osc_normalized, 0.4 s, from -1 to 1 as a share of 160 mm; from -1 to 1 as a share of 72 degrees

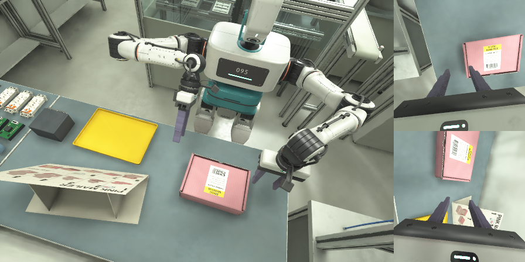R 469 -163 1058, 61 0 -79, 79 -1 61, 60. L 548 167 1046, 2 0 -100, -1 -100 0, 60. Base. Camera 837 -46 1701, -53 -8 -84, -27 96 8

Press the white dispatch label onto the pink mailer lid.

done
